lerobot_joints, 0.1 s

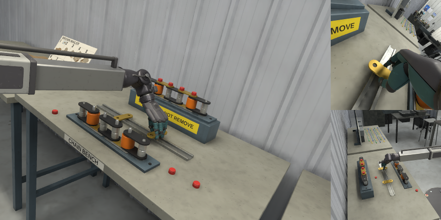R joints 4 87 270 -36 -78 86, 842 -157 884, 8 1 -100, 12 -99 0, 10, tips 16 26 121, 21 74 124, 5 29 74, -13 70 120, -28 85 105. Torso joints 617. Base. Camera 178 -720 1311, 73 59 -35, 68 -71 21
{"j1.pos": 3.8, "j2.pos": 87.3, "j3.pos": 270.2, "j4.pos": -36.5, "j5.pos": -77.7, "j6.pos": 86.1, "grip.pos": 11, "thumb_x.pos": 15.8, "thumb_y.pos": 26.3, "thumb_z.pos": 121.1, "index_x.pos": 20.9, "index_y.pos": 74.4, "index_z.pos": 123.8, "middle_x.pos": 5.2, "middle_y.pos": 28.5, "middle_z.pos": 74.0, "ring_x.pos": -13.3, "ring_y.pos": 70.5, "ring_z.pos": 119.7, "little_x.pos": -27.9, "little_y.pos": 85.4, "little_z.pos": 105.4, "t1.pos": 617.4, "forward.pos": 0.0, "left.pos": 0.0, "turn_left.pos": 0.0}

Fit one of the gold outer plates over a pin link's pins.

{"j1.pos": 3.2, "j2.pos": 88.6, "j3.pos": 222.7, "j4.pos": -34.2, "j5.pos": -72.1, "j6.pos": 75.7, "grip.pos": 0, "thumb_x.pos": 15.2, "thumb_y.pos": 49.4, "thumb_z.pos": 112.4, "index_x.pos": 20.8, "index_y.pos": 62.8, "index_z.pos": 122.7, "middle_x.pos": 5.2, "middle_y.pos": 28.3, "middle_z.pos": 74.4, "ring_x.pos": -12.3, "ring_y.pos": 61.2, "ring_z.pos": 117.6, "little_x.pos": -27.8, "little_y.pos": 85.6, "little_z.pos": 106.2, "t1.pos": 617.5, "forward.pos": 0.0, "left.pos": 0.1, "turn_left.pos": 0.0}
